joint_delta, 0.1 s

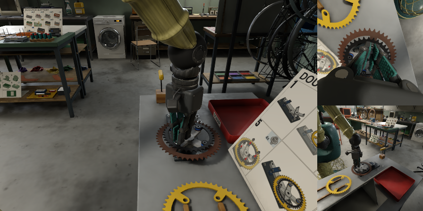R joints 169 14 -31 123 -10 -41 -15, 497 -523 968, 0 0 -100, 18 98 0, 8. Torso joints 506. Base. Camera 75 -714 1312, 74 47 -48, 53 -85 0

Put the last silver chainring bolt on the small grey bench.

R503499505504496500258499 B500500500
